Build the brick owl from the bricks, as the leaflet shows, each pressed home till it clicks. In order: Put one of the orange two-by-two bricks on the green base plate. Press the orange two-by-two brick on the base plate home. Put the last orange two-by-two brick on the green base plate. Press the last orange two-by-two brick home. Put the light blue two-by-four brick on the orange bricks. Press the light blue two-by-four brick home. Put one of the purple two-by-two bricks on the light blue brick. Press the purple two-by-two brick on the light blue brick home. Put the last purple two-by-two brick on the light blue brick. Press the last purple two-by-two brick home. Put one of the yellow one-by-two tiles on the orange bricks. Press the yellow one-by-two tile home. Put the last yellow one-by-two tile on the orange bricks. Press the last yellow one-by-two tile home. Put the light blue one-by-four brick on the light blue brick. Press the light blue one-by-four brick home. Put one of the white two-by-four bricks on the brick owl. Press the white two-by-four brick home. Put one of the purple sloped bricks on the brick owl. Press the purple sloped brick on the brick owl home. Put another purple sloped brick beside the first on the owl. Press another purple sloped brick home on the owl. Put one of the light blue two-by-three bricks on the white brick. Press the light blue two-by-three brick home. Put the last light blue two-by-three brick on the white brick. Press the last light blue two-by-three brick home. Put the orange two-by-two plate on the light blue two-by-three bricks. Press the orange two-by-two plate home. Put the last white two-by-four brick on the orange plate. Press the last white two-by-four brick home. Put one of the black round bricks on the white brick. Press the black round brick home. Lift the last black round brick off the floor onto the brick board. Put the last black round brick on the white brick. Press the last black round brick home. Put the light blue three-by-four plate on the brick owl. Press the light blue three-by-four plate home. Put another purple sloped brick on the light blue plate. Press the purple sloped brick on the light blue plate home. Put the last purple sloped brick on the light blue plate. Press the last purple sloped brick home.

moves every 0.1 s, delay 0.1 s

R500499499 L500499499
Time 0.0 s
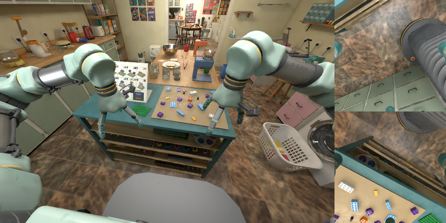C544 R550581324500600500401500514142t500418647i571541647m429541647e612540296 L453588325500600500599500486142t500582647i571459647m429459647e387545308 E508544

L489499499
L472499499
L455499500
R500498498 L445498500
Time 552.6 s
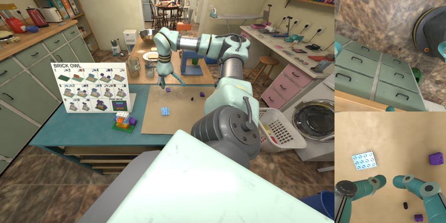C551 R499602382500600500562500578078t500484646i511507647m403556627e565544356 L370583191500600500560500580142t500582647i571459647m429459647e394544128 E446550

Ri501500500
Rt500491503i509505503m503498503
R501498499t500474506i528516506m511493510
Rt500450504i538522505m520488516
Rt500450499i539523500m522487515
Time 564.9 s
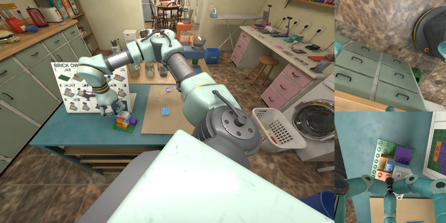C551 R433613339501600501550499587010t500487632i511506633m489506633e499541358 L370583190500600500560500580142t500582647i571459647m429459647e395544128 E446550

hold
R501502500
hold
hold
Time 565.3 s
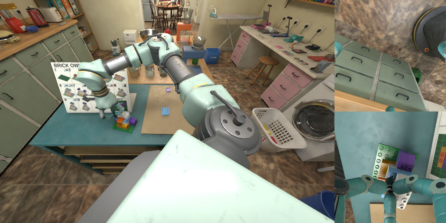C551 R432616339501600501550499586010t500487632i511506633m489506633e498543358 L370583190500600500560500580142t500582647i571459647m429459647e395544127 E446550

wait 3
R502499501
R503499501
hold
hold
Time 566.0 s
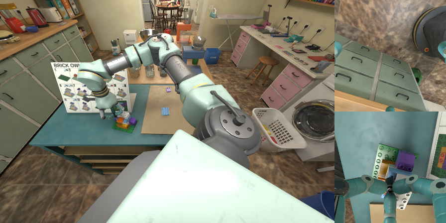C551 R432616339500600501550499587010t500487632i511506633m489506633e498543358 L370583190500600500560500580142t500582647i571459647m429459647e395544127 E446550

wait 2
R501502501
R501505502
R502507502499500500500
R502507502
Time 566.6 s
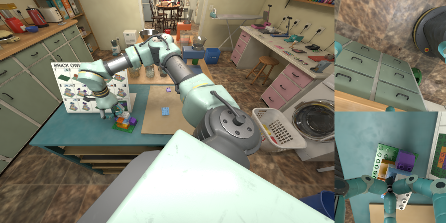C551 R432617339500600501550499587010t500487632i511506633m489506633e498544358 L370583190500600500560500580142t500582647i571459647m429459647e395544128 E446550

R503506502
R502505501
R502504501
hold
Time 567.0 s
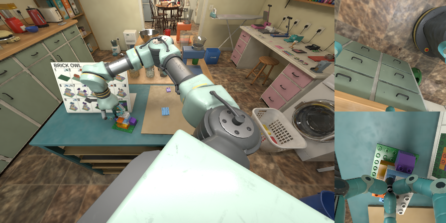C551 R432619340501600500550500587010t500487632i511506633m489506633e499545358 L370583190500600500560500580142t500582647i571459647m429459647e395544127 E446550

hold
hold
hold
R502500499501500500500
hold
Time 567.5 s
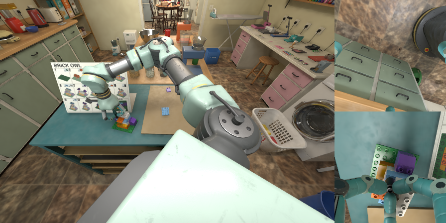C551 R432620340501600500550500586010t500487632i511506633m489506633e499545358 L370583190500600500560500580142t500582647i571459647m429459647e395544127 E446550

R502501499
R501502500501500500500
R501502500
R501502500
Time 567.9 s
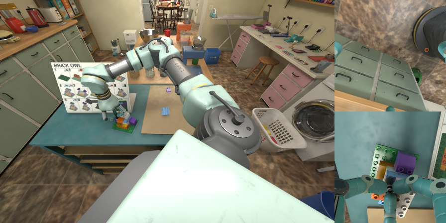C551 R432621340501600501550499587010t500487632i511506633m489506633e498545358 L370583190500600500560500580142t500582647i571459647m429459647e395544128 E446550

R502502500
R502503500
R502503500
R502503500
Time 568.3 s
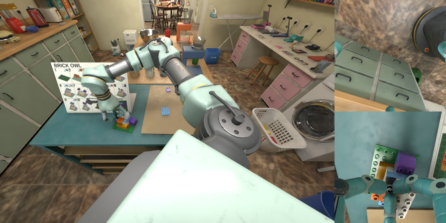C551 R432621340501600501550499587010t500486632i511506632m489506632e498546358 L370583190500600500560500580142t500582647i571459647m429459647e394544128 E446550

hold
hold
hold
R502501501
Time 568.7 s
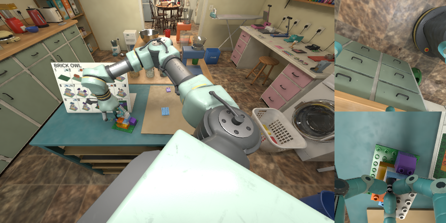C551 R432621340500600501550499587010t500486632i511506632m489506632e498546358 L370583191500600500560500580142t500582647i571459647m429459647e394544128 E446550

R502500500
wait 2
Rt500503498i497497498m503498498
R502499500t500501499i499499499m501499499
Rt500499500i501500500m499500500
Rt500498500i502501500m498501500
Rt500496500i503502500m497502500
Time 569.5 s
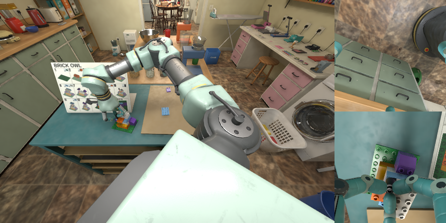C551 R432621339501600501550499587010t500486632i511506632m489506632e498546358 L370583190500600500560500580142t500582647i571459647m429459647e395544128 E446550

Ri504502500m497502500
hold
hold
R501498501
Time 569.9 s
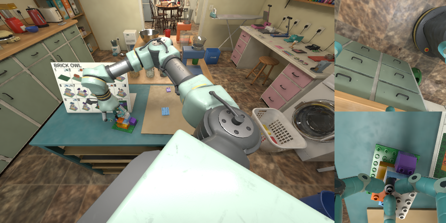C551 R432621339501600501550499586018t500482632i515508632m486507632e498546358 L370583190500600500560500580142t500582647i571459647m429459647e395544128 E446550

R501496501
R501494500
R502491500m499501500
R502489500i500501501
R502491500
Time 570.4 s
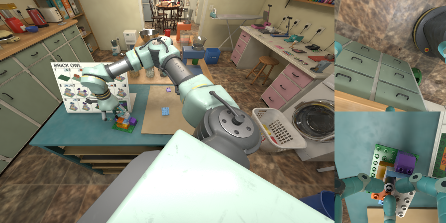C551 R432620340501600501550498586019t500482632i515508632m485508632e498544358 L370583190500600500560500580142t500582647i571459647m429459647e395544127 E446550

hold
hold
R501498500
hold
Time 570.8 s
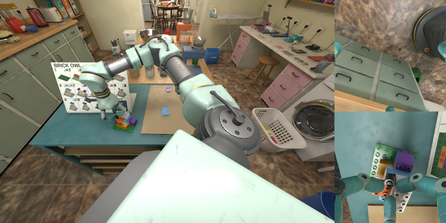C551 R432618340501600501550499586020t500482632i515509633m484508632e498544358 L370583190500600500560500580142t500582647i571459647m429459647e395544128 E446550

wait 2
R501499500499500501500t500504500i496498500m504499500
R501500500t500505500m504498500
R501501500t500505500i495497500m504498500
Rt500504500i495497500m504498500
R501501500t500504500i495497500m504498500
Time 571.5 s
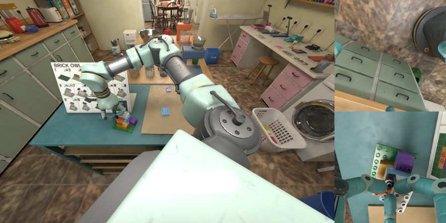C551 R432618340500600500550500586010t500487632i511506633m488507632e499544358 L370583190500600500560500580142t500582647i571459647m429459647e395544128 E446550

Rt500504500i495497500m504498500
Rt500504500i495497500m504497500
Rt500505500m504497500
Rt500503500i499499499m502499500
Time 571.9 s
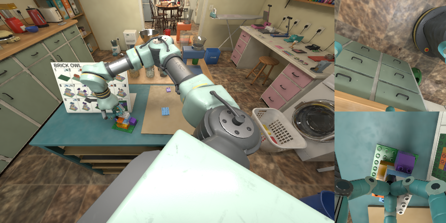C551 R432619340500600500550500586000t500492633i506504634m493504633e499544358 L370583190500600500560500580142t500582647i571459647m429459647e395544127 E446550

R502499500t500505496i493496494m506497495
Rt500510493i485491488m513492489
Rt500514488i480488481m519489482
Rt500515487i479488479m520488480
R501501500t500515488i480488480m519489481
R501502500
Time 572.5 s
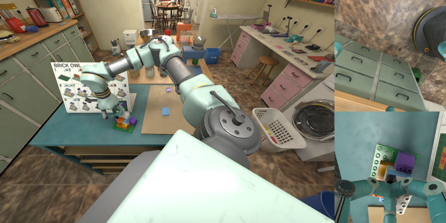C551 R432619340500600500550500586000t500494632i505503633m494503632e499545358 L370583190500600500560500580142t500582647i571459647m429459647e395544127 E446550

R501503500
R501503500
R502503500
R502504500
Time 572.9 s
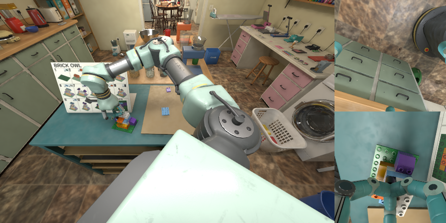C551 R432620340500600500550500586000t500494632i505503633m494503632e499545358 L370583190500600500560500580142t500582647i571459647m429459647e395544127 E446550

R502504500
R502505500m519489482
hold
hold
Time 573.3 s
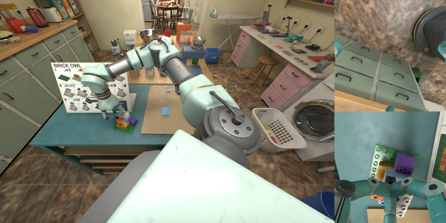C551 R432620340500600501550500586000t500494632i504503632m494503632e498545358 L370583191500600500560500580142t500582647i571459647m429459647e394544128 E446550

hold
R502500499
R502497499
R502493499
R502490499
R502490500
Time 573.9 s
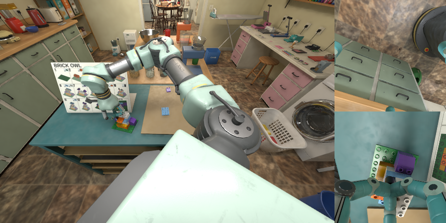C551 R432620340500600500550500586000t500494632i504503633m494503632e499545358 L370583191500600500560500580142t500582647i571459647m429459647e394544128 E446550

hold
hold
hold
hold
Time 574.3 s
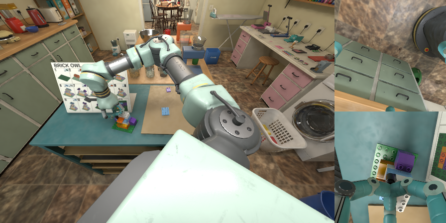C551 R432618340500600500550500586000t500494632i504503633m494503632e499544358 L370583190500600500560500580142t500582647i571459647m429459647e395544128 E446550

hold
R501493500t500514489
R501488499t500506494i489493488m511494489
R501485499t500490499i506503497m495503497
R502486500t500482501i517509499m483510500
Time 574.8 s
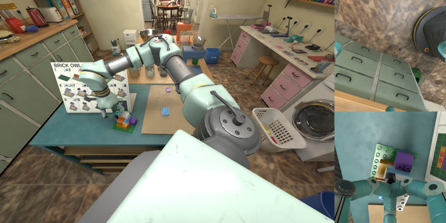C551 R432616340500600500550500587000t500493632i505503632m494503632e499542358 L370583190500600500560500580142t500582647i571459647m429459647e395544127 E446550

R502490500t500483502i518511501m482511502
Rt500487502
Rt500494500
Ri503502501
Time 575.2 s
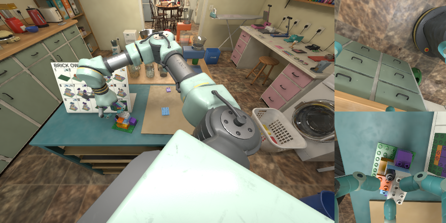C551 R432613340500600500550500586037t500474633i522513632m477513632e499541358 L370583190500600500560500580142t500582647i571459647m429459647e395544128 E446550

hold
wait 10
R501492497 L500507502500499500500t500492500i493504500m507504500
R500485493 L498516505500498500500t500488500i489506500m511506500
R500475487 L496526507500497500500t500489500i490506500m510506500
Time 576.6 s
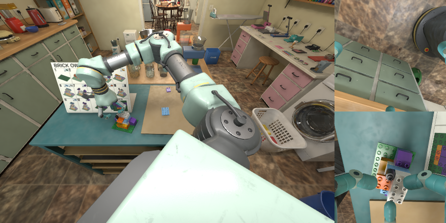C551 R432612339500600500550500586040t500472633i524514633m475514633e499540358 L370584191500600500559500580138t500577647i566462647m434462647e394545128 E446550

R499469482 L495532508500497500500t500492500i491505500m509505500
R499463475 L495536509500496500500t500494500i490506500m510506500
R499460468 L495538510500496501500t500495500i490506500m510506500
R499461461 L494541510500496501500t500494500i491506500m509505500
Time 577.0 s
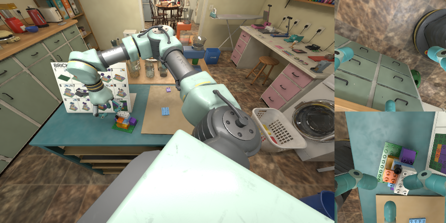C551 R431603333500600501550500586040t500472633i524514633m475514633e497534356 L368594193501600500556500583110t500565647i553469647m447469647e393547129 E446550

R498464455 L494543511500496501500t500493500i490506500m510506500
R498467451 L493545511500495500500t500492500i490506500m510506500
R497468450 L493546512501495500500t500492500i490505498m510506498
R498469449 L492547512501495500500t500491500i490506493m510506493
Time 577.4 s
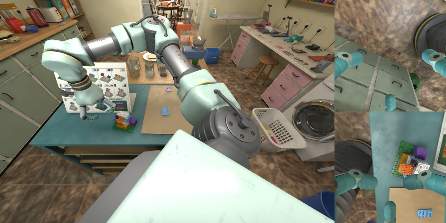C551 R430592320500600501550500586040t500472633i524514633m475514633e491527352 L365608197501600499552500585086t500556647i542476647m458476647e391552132 E446550

R498468449 L493547512501495501500t500491500i490506489m510506489
R499469449 L493546512500495501500t500491499i490506488m510506488
R499469449 L494546512500495501500t500489492i490505492m510505492
R499470449 L494544511500496501500t500488489i495503497m505503497
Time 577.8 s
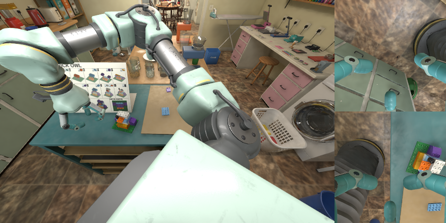C551 R429582304500600501550499586040t500472633i524514633m475514633e484521346 L363624201501600500547500588057t500545646i528484634m472484634e388557136 E446550

R499472450 L495543511500496501500t500488488i496502499m504502499
R499474455 L495540511500496501500t500489493i497502500m503502500e491515518
R500477461 L495537511500496500500t500492497
R500481469 L495533510500496500500t500498501i498501499m502501499
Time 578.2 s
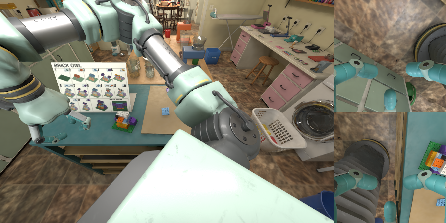C551 R428574288500600501550499587040t500472633i524514633m475514633e476515338 L360638204500600499543500590038t500529633i523487633m477487633e386562142 E446550

R501484476 L496528508t500500501i491505495m509505495
R501490485 L498519506500498501500t500502499i499500500m501500500
L499510503t500495497i500500501m500500501
Lt500497499i504498502m496498502
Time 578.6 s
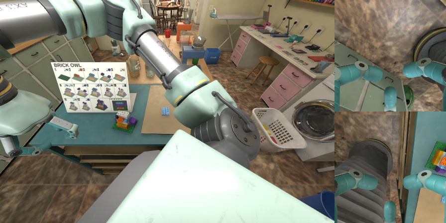C551 R427569281500600501550500586040t500472633i524514633m475514633e474513334 L359646207500600499541500591031t500528633i518489631m482489631e385565145 E446550

R502498499
hold
hold
Re502491497
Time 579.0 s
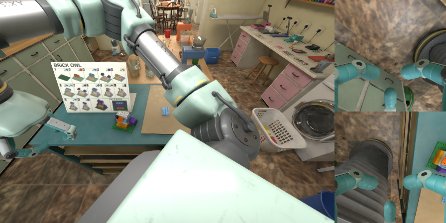C551 R427569281500600500550500586040t500472633i524514633m475514633e474512333 L359647207500600499540501592033t500525633i521488632m479488632e385565145 E446550

Re507477492
Re512464486
Re515457481
Re516455476
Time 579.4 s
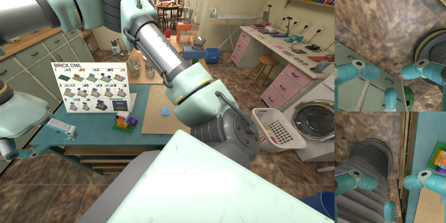C551 R428569280500600501550499587040t500472633i524514633m475514633e477504330 L359647207500600499540501591034t500525633i521488632m479488632e385565145 E446550

Re515455472
Re514457468
Re513459464
Re512462460
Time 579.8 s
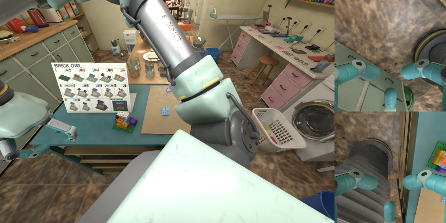C551 R427570280500600501550499587040t500472633i524514633m475514633e481490321 L359647207500600499540501591034t500525633i521488632m479488632e385566145 E446550

Re510465457
Re509468454
Re507472452
Re505475450
